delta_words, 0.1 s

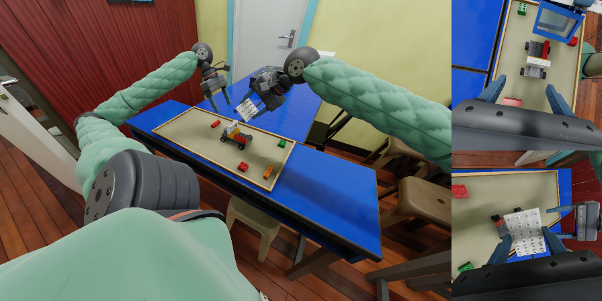R 87 268 518, -54 76 35, -64 -64 42, 63. L -12 316 635, 39 89 -25, -57 2 -82, 82. Camera 1217, 0 68 73, 100 0 0

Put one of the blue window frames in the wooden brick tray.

R right 0 close 10 L right 14 up 29 near 19 tipnear 5 tipright 7
